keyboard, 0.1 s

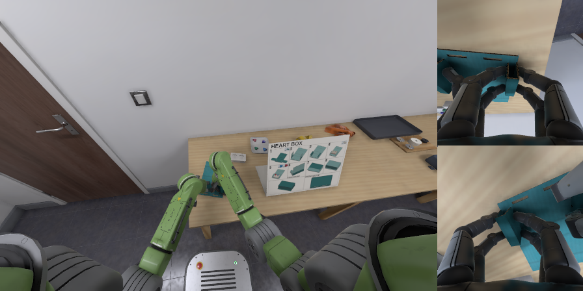R 20 751 337, 5 100 -3, -85 6 53, 21, tips 18 -25 147, 18 12 144, -18 26 146, -18 -13 143. L -99 750 352, 4 91 42, -100 0 9, 13, tips 18 17 145, 18 -12 146, -18 -14 145, -18 15 146. Base. Head -3 49. Camera 776, 0 76 65, 100 0 0

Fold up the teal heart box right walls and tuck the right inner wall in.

R> e1 x21 thumb 0 -1 1 index 0 3 2 middle 0 3 2 ring 0 -3 2 L> x13
